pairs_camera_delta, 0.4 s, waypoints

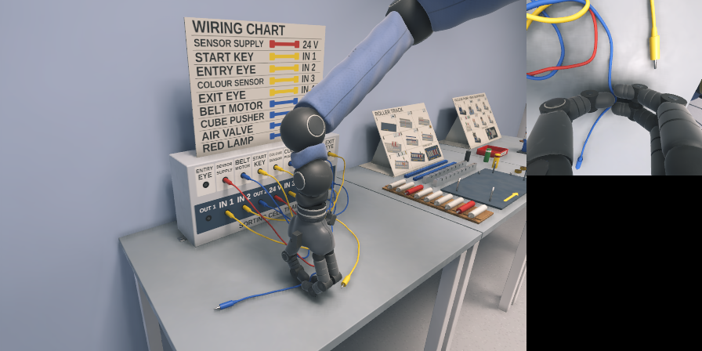R 102 249 711, 2 93 36, 65 27 -71, 0, tips 0 -11 157, 15 8 159, -15 7 158. Base. Camera 493, -1 -93 -36

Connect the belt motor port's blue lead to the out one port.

position x=+0 y=+0 z=+0 grip=+14 thumb thumb_x=+0 thumb_y=-8 thumb_z=+1 index index_x=+0 index_y=+10 index_z=+1 middle middle_x=+0 middle_y=+11 middle_z=+2 | base forward=+0 left=+0 turn_left=+0.0
